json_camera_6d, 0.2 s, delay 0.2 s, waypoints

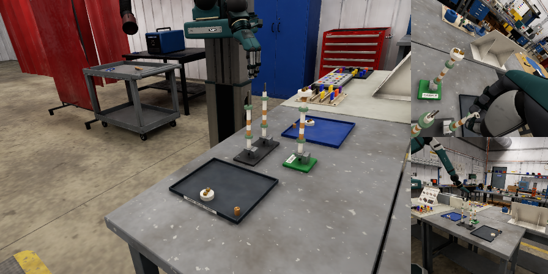R 156 -215 878, 9 90 42, 19 40 -90, 6, tips 16 35 124, 21 56 125, 4 55 125. Base. Camera 473, -8 -91 -42
{"arm": {"position": [0.156, -0.215, 0.878], "rotation": [0.978, -0.160, 0.133, 0.187, 0.398, -0.898], "gripper": 0.006, "thumb": [0.016, 0.035, 0.124], "index": [0.021, 0.056, 0.125], "middle": [0.004, 0.055, 0.125]}, "base": [0.000, 0.000, 0.000]}

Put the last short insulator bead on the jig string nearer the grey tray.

{"arm": {"position": [0.137, -0.185, 0.828], "rotation": [0.984, -0.149, 0.096, 0.148, 0.397, -0.906], "gripper": 0.000, "thumb": [0.017, 0.041, 0.122], "index": [0.021, 0.050, 0.123], "middle": [0.004, 0.054, 0.124]}, "base": [-0.001, 0.000, 0.000]}
